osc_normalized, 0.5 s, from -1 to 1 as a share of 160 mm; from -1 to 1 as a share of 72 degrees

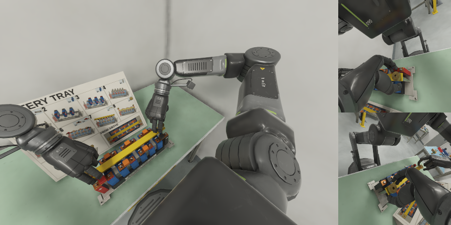R 315 -237 127, 0 0 -100, -52 85 0, 43, tips 15 19 124, 24 76 126, 6 76 126, -10 41 60, -22 41 53. L 316 58 126, 0 1 -100, 90 45 0, 42, tips 15 -18 124, 24 -76 126, 7 -75 125, -10 -42 59, -22 -40 54. Base. Head -42 45. Camera 85 -56 530, 48 -47 -74, -67 -74 4

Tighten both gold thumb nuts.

[0.001, 0.002, -0.002, 0.001, -0.003, 0.702, 0.34, -0.001, 0.038, 0.000, 0.000, -0.057, 0.001, 0.003, -0.046, 0.000, 0.001, 0.000, 0.024, 0.005, -0.009, 0.030, 0.003, 0.000, -0.001, 0.007, -0.003, 0.669, 0.36, -0.001, -0.052, 0.000, 0.001, 0.060, 0.000, 0.000, 0.043, 0.000, 0.001, 0.004, 0.029, 0.005, 0.006, 0.022, 0.000, 0.000, 0.000, 0.000, 0.000]
